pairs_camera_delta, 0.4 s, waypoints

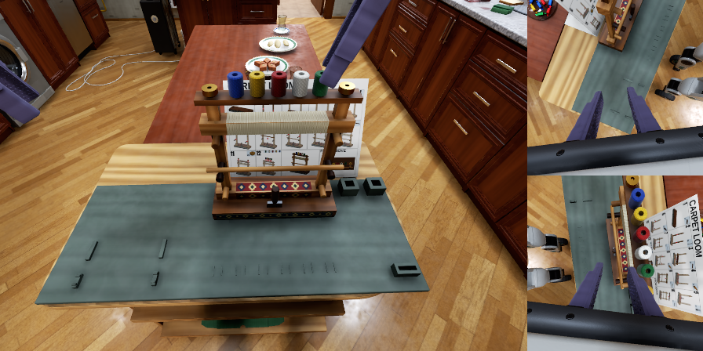R 102 -160 366, -30 57 77, 24 -74 63, 44. L -326 -100 332, 25 51 82, 53 64 -56, 44. Base. Head 0 49. Camera 613, 0 -66 -75

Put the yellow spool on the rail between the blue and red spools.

R: position x=+69 y=+46 z=-23 rotation rx=-0.5 ry=+0.0 rz=+0.0 | L: position x=+0 y=+0 z=+0 rotation rx=+0.0 ry=-0.2 rz=+0.1
